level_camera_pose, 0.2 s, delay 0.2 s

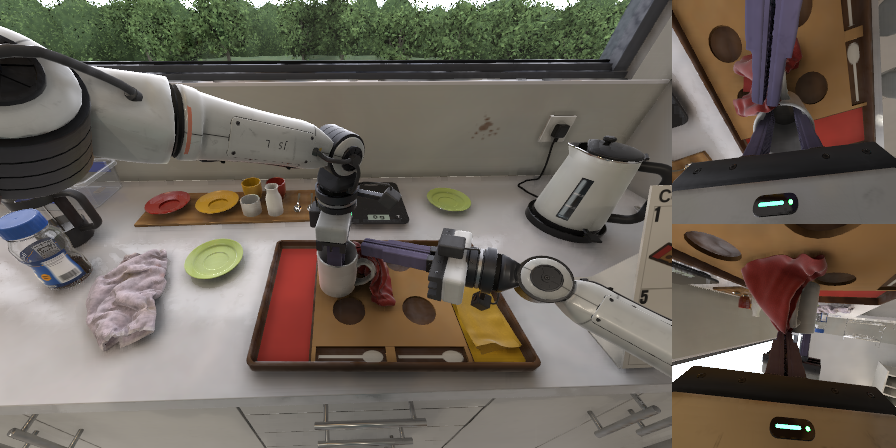R 62 343 354, -87 19 45, -46 -3 -89, 2. L 2 412 357, 0 100 0, -16 0 -99, 36. Base. Head -3 39. Camera 466, 0 63 78, 100 0 0
R516586339413519545454497411002 L501603339500600500484500401036 B500500500 E500500

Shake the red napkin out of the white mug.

R514585339411523539459498409000 L501602339500600500484500401070
